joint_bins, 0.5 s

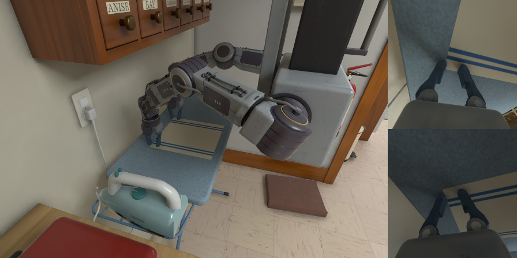R joints 102 3 38 48 55 -41 47, 514 -173 898, 0 0 -100, -99 -11 0, 22. L joints 110 -16 16 59 16 -50 -76, 491 57 898, 0 0 -100, -99 -10 0, 22. Torso joints 495. Base. Camera 54 636 1412, 34 -77 -54, -91 -41 0

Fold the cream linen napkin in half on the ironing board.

127 126 126 125 128 126 128 0 127 128 127 127 128 128 128 0 128 128 128 128
